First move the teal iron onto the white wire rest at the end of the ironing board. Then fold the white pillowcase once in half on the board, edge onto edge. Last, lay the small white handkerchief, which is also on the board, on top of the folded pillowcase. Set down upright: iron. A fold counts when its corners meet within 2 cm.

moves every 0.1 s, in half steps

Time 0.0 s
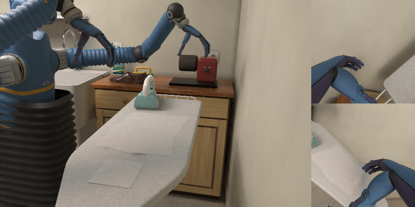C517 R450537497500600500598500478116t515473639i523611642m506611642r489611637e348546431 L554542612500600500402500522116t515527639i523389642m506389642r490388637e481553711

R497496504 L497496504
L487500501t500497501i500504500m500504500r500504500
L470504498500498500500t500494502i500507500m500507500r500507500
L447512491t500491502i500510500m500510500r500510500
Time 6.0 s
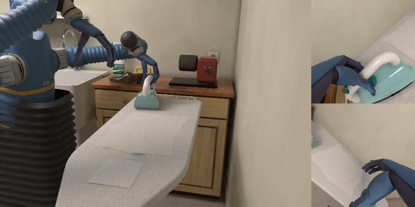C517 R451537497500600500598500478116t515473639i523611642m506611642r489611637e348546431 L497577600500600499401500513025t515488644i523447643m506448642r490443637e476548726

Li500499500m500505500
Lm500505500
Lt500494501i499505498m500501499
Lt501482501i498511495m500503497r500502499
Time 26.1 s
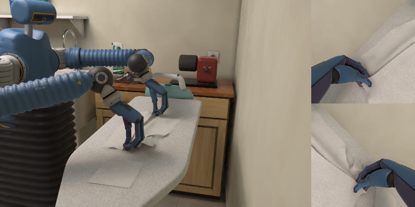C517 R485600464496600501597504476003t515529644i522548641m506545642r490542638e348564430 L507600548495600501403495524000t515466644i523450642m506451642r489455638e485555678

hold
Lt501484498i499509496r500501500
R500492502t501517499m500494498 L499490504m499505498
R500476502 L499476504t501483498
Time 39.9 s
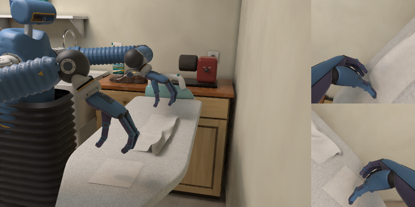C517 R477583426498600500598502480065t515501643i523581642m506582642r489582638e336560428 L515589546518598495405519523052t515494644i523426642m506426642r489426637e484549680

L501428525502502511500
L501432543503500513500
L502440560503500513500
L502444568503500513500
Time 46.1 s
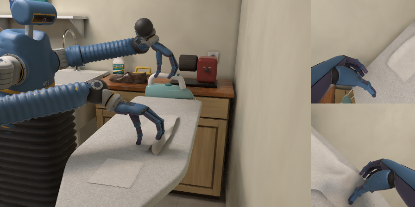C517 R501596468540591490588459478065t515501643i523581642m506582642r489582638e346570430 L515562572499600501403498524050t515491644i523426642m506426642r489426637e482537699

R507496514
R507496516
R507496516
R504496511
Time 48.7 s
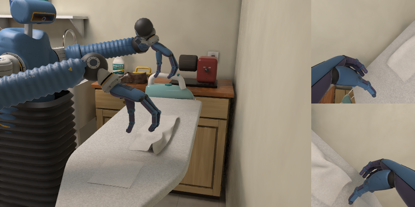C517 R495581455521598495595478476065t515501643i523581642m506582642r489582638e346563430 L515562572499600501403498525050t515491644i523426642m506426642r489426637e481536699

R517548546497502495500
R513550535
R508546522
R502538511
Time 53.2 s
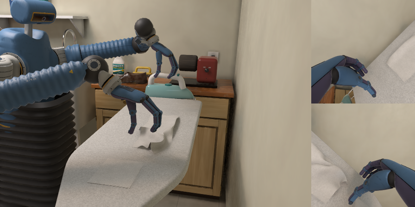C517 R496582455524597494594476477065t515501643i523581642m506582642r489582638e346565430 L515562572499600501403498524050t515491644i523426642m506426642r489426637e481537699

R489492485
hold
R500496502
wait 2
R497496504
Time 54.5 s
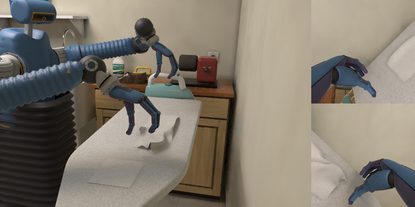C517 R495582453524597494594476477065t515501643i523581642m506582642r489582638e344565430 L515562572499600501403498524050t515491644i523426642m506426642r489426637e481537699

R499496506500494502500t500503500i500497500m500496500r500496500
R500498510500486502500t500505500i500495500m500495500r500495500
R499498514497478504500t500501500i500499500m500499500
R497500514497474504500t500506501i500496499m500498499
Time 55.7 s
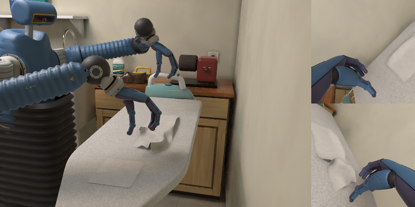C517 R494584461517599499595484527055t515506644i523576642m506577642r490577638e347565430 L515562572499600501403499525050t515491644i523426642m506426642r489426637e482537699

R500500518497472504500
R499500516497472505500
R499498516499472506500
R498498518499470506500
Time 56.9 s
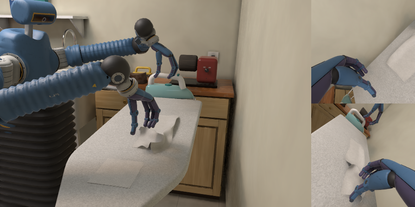C517 R494587470507600501562495579055t515506644i523576642m506577642r490577638e362567433 L515562572499600501403498524050t515491644i523426642m506426642r489426637e481537699

R499498516497472505500
R499500516497472504500
R499500516497472504500
R498502518499472506500
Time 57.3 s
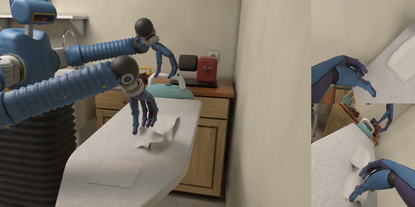C517 R494588473504600500544498590055t515506644i523576642m506577642r490577638e369569435 L515562572499600501403498525050t515491644i523426642m506426642r489426637e481537699

R499502516497474505500
R499504514497476504500
R499506514497478504500
R499512514499482504500e526504512
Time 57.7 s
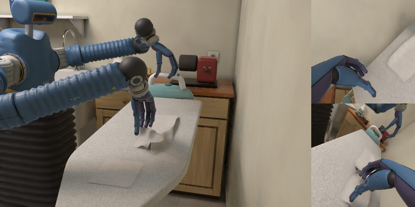C517 R494590475501600499527501596055t515506644i523576642m506577642r490577638e374569437 L515562572499600501403498524050t515491644i523426642m506426642r489426637e481537699

R499526514499488504500e515506507
R498538508
R497544505
R500532502
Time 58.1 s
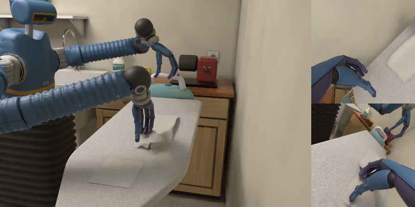C517 R494598477499600499522501598055t515506644i523576642m506577642r490577638e375571438 L515562572499600501403498524050t515491644i523426642m506426642r489426637e481537699

R498516502
hold
hold
R499496504
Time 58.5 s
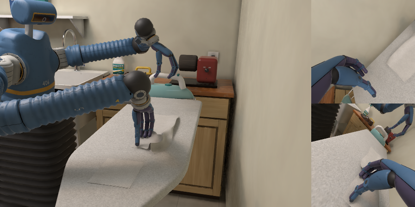C517 R494600477499600499522501598055t515506644i523576642m506577642r490577638e375572438 L515562572499600501403498524050t515491644i523426642m506426642r489426637e481537699

hold
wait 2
R500496500
hold
hold
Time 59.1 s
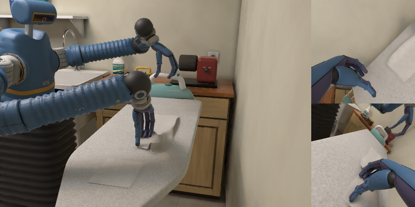C517 R494600477499600499522501597055t515506644i523576642m506577642r490577638e375572438 L515562572499600501403498525050t515491644i523426642m506426642r489426637e481537699

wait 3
R498498502
R498500502
R498502502
R497504504
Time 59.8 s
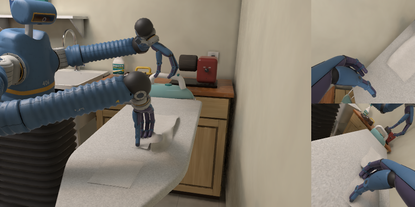C517 R494601477499600499522501597055t515506644i523576642m506577642r490577638e375573438 L515562572499600501403498524050t515491644i523426642m506426642r489426637e481537699

hold
R500504502
R500504502500500500500t500501500i500501500
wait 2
Rt500503500i500497500m500497500r500496500
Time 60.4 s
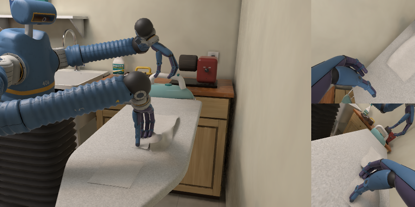C517 R494601477499600498522502597055t515506644i523576642m506576642r490577638e375573438 L515562572499600501403498525050t515491644i523426642m506426642r489426637e481537699

Rt500507500i500493500m500493500r500493500
R498504502498500500500t500510501i500490500m500490500r500490500
Rt500499500i500489500m500489500r500490500
R499504504t500497500i500489500m500489500r500489500
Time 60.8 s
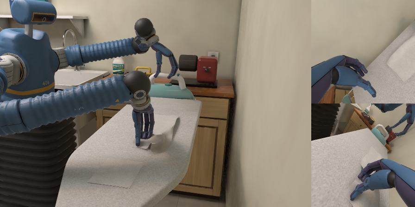C517 R494601477500600497522503597041t515508644i523565642m506564642r490565638e375572438 L515562572499600501403498524050t515491644i523426642m506426642r489426637e481537699

Ri500489500m500489500r500489500
Rt500508501i500499499m500500499r500497500
Rt500522501i499495497m500500498r500499499
Rt501533501i498490496m500497498
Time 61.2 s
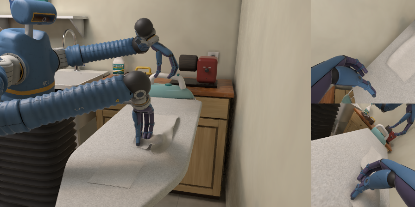C517 R494601476500600497522503597028t514515644i522557640m506560640r490558637e375572438 L515562572499600501403498525050t515491644i523426642m506426642r489426637e481537699

R499504506500500500500t501534500i498489496m500494498r500499500
Rt502530499i499490497m500492498r500496500
R500506508500500502500t503526497i499491498m499491498r500493500
Rt503522498i499491499m499492500r500492500
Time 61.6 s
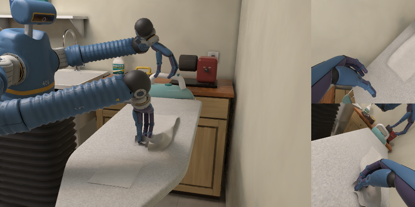C517 R494600477499600496523504597002t514533645i522549639m506551639r490553637e375572438 L515562572499600501403498524050t515491644i523426642m506426642r489426637e481537699

Rt502517498m500493500r500493500
Rt502511499i500493499r500494500
R499506504500498500500t502507500i500495500m500496500r500495500
Rt502504500i500496500
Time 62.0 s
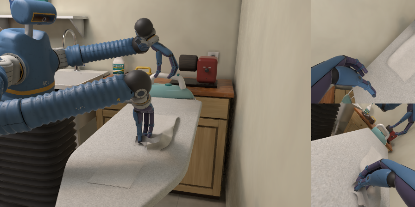C517 R494600477499600496522504597001t514532645i522547641m506549641r489545637e375572438 L515562572499600501403498524050t515491644i523426642m506426642r489426637e481537699

R498504502498500500500t501503500i500498500m500497500r500498500
Rt501501500r500498500
Ri500499500
Rt501500500m500498500
Rt501499500
Ri500499500
Rr500499500
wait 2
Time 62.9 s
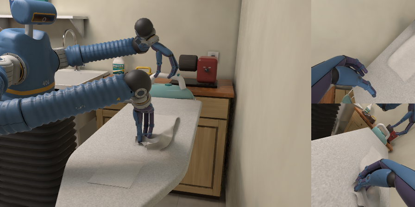C517 R494601477499600495522505597001t514531644i523547642m506548642r489542637e375572438 L515562572499600501403498525050t515491644i523426642m506426642r489426637e481537699

Rt501503500i499497499m500497499
Rt501509499i499494498m500495498
Rt501515499i498492497m500494498
Rt502516499i498491496m499493497
Rt502516499i498491496
hold
R500496502m500493497
R502482502
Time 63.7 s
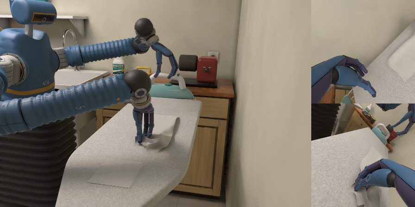C517 R494600477499600495522505597000t514532644i524546642m506547643r489542638e375572438 L515562572499600501403498525050t515491644i523426642m506426642r489426637e481537699

R507470504
R513460505t502516498m500493497
R523462507
R533470509
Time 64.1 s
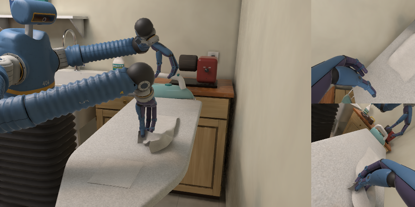C517 R497594477499600495522505597000t514533644i524546642m506547643r489542637e379570440 L515562572499600501403499524050t515491644i523426642m506426642r489426637e481537699

R541478509i497490497m500492497
R545482508t502517499e552492525
R542484507i497490496e548492524
R536486505e543490521
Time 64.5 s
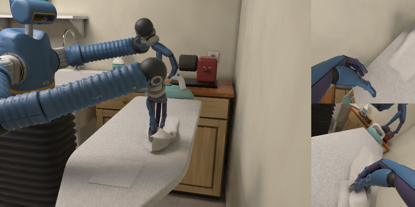C517 R506591478499600495522505597000t514532644i523545643m507546643r489542637e388568444 L515562572499600501403498525050t515491644i523426642m506426642r489426637e481536699

R523490505e531498517
R511494504
hold
hold
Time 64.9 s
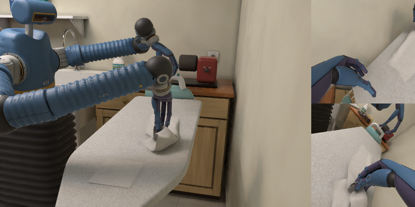C517 R510590479499600495522505597000t514532644i523545643m507546643r489542637e392568446 L515562572499600501403498525050t515491644i523426642m506426642r489426637e481537699

R498496502
hold
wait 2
R501506504
R505516503
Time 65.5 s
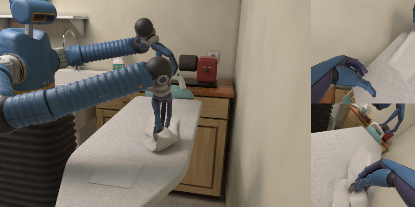C517 R510592479499600495522505597000t514532644i523545643m507546643r489542637e392568446 L515562572499600501403498524050t515491644i523426642m506426642r489426637e481537699

R509522504
R509522504
R509520506
R507516506
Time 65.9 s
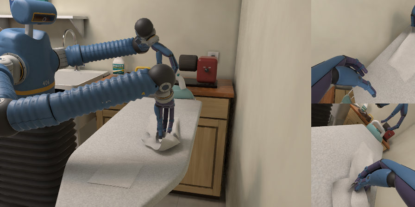C517 R512597479499600495522505597000t514532644i523545643m507546643r489542637e393570447 L515562572499600501403498525050t515491644i523426642m506426642r489426637e481537699

R503508505
hold
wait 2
Rr500501500
Rt502507500i499501498m499502498r499509501
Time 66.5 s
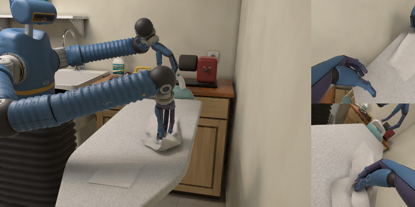C517 R512598479499600495522505597000t514532644i523545643m507546643r489542637e393571447 L515562572499600501403498524050t515491644i523426642m506426642r489426637e481537699

Rt501487501i501519501m499516500r499524502
Rt501472499i502531500m499530499r500536501
Rt500471499i500525500m500523500r501525499
Rt500484498i499515499m500515499r501512498
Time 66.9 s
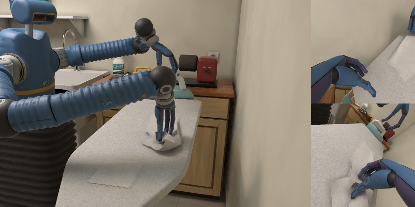C517 R512598479499600495522505597049t515509644i524573643m506573642r489577639e393571447 L515562572499600501403498524050t515491644i523426642m506426642r489426637e481537699

Rm500506499r500503499
Rm500504500
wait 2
R500494502
hold
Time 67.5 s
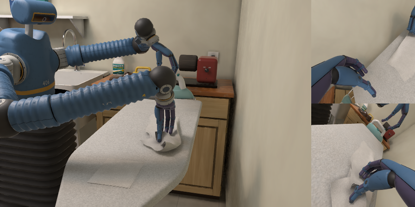C517 R512598479499600495522505597060t515504643i523579642m506579642r489579638e393571447 L515562572499600501403498525050t515491644i523426642m506426642r489426637e481537699

R497492504
R497482504
R498468502
R500460502
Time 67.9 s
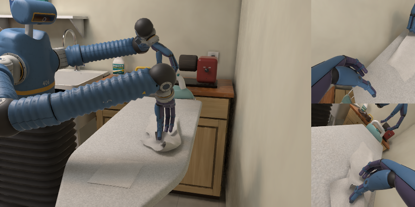C517 R512595479499600495522505597060t515504643i523579642m506579642r489579638e394570447 L515562572499600501403498524050t515491644i523426642m506426642r489426637e481537699

R497458504
R489460506504500499500e504484499
R480466506509500498500e491494494
R474480505513500497500
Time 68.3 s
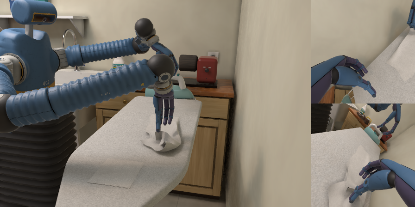C517 R511588480500600498522502597060t515504643i523579642m506579642r489579638e392567446 L515562572498600501403498525050t515491644i523426642m506426642r489426637e481537699

R472490508517500497500
R468500508519500496500
R470500508522500494500
R468502508521500496500
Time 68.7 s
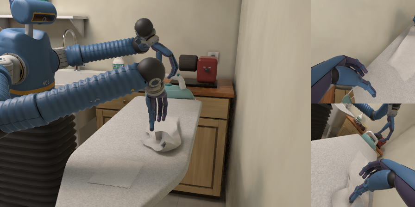C517 R505587482503599511522488597060t515504643i523579642m506579642r489579638e385571443 L515562572499600501403498524050t515491644i523426642m506426642r489426637e481537699

R470502508521500496500
R474502509517500495500
R478502506513500497500
R487498505509500498500
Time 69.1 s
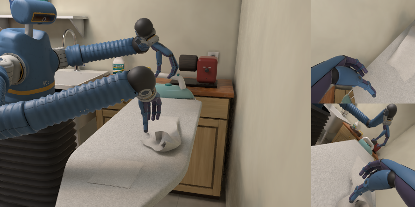C517 R500589484506597523521476595060t515504643i523579642m506579642r489579638e379576440 L515562572499600501403498525050t515491644i523426642m506426642r489426637e481537699

hold
hold
hold
R502510500
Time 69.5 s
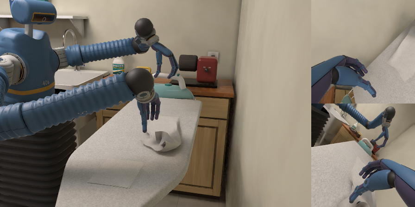C517 R499588484506597525521474594060t515504643i523579642m506579642r489579638e378576440 L515562572499600501403498525050t515491644i523426642m506426642r489426637e481537699

R504522499e509506504
R505528497500498502500
R505526495
R504526499
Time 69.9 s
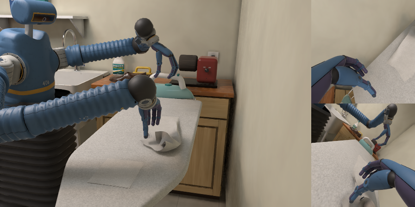C517 R501594483505597525521474594060t515504643i523579642m506579642r489579638e379577440 L515562572499600501403498525050t515491644i523426642m506426642r489426637e481537699

R504522499
R502510500
R500500502
hold
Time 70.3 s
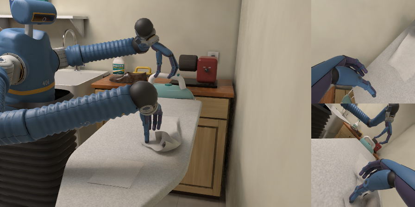C517 R501598482505597525521474594060t515504643i523579642m506579642r489579638e379579441 L515562572499600501403498524050t515491644i523426642m506426642r489426637e481537699

hold
R498496502
R498498502
R498500502
R500502502
R500502502
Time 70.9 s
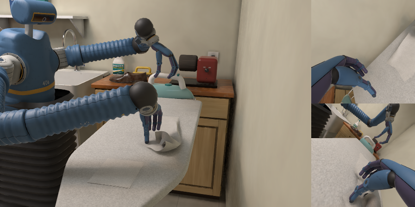C517 R501598482505597525521474594059t515505643i523579642m506579642r489579638e379579441 L515562572499600501403498524050t515491644i523426642m506426642r489426637e481537699

R499504504
R498504502
R494502499t500498500
R489502494
R486502491
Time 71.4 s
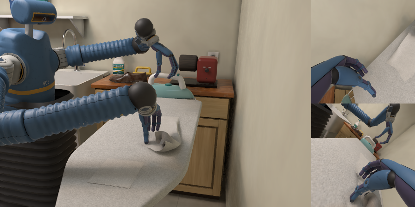C517 R500599481505597525521475595057t514506644i523579642m506579642r489579638e378579440 L515562572499600501403498524050t515491644i523426642m506426642r489426637e481537699

R484500488t502496499
R484500488t502495499
R484500490t502494499
R486500491t502495499
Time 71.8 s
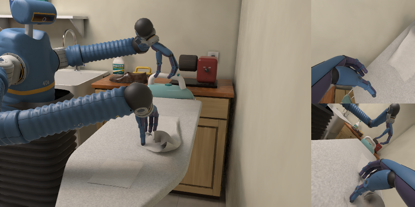C517 R498599479505597525521475594059t514505644i523579642m506579642r489579638e375579439 L515562572499600501403498525050t515491644i523426642m506426642r489426637e481537699

R486500491t502494499
R486500491t503494499
R486500489
R484502488
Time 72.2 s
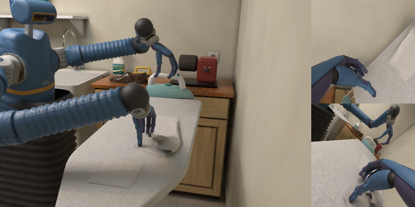C517 R496599477505597525521475594060t515504644i523579642m506579642r489579638e373579438 L515562572499600501403498525050t515491644i523426642m506426642r489426637e481537699

R484500488
R484500490t502494498
R486502491
R486502491
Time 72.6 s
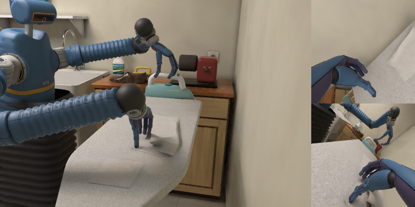C517 R493599474505597525521475594060t515504643i523579642m506579642r489579638e370579437 L515562572499600501403498525050t515491644i523426642m506426642r489426637e481537699

R484500488
R484500488
R486502491
R489502496
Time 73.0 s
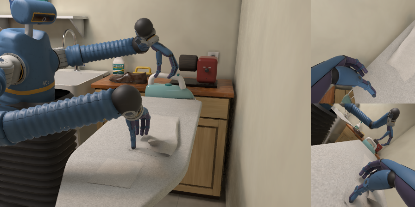C517 R490599472505597525521474594059t515504643i523579642m506579642r489579638e368579436 L515562572499600501403498524050t515491644i523426642m506426642r489426637e481537699

hold
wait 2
Rt502493498
R498492502
R498476502
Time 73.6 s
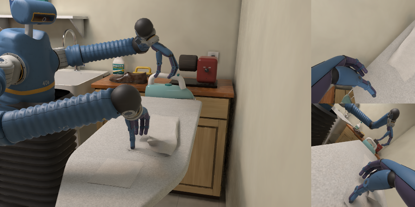C517 R490598472505597525521475595062t516502643i523579642m506579642r489579638e367579436 L515562572499600501403498525050t515491644i523426642m506426642r489426637e481537699

R500458502500502500500
R503442505t499499500
R512438511t498502500
R525444518t498503500
